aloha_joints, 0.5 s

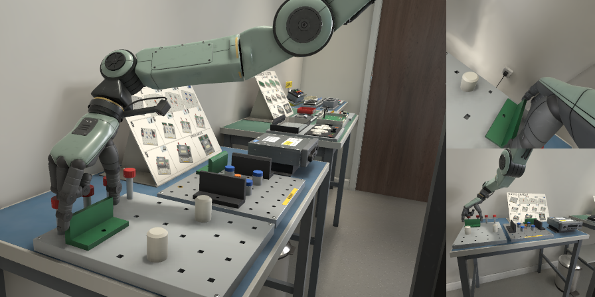R joints 34 39 41 37 -72 -82, 674 -245 889, 0 0 -100, 77 64 0, 70, tips 20 -5 148, 20 117 150, 8 52 89, -13 49 79. Torso joints 789. Base. Camera 737 384 1157, -44 -87 -24, -90 44 5
[0.586, 0.683, 0.718, 0.653, -1.265, -1.440, 0.61, 0.020, -0.005, 0.148, 0.020, 0.117, 0.150, 0.008, 0.052, 0.089, -0.013, 0.049, 0.079, 0.789, 0.000, 0.000, 0.000]

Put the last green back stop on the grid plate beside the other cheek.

[0.585, 0.678, 0.730, 0.651, -1.265, -1.428, 0.46, 0.020, 0.022, 0.151, 0.021, 0.091, 0.153, 0.008, 0.052, 0.082, -0.013, 0.049, 0.073, 0.789, 0.000, 0.000, 0.000]
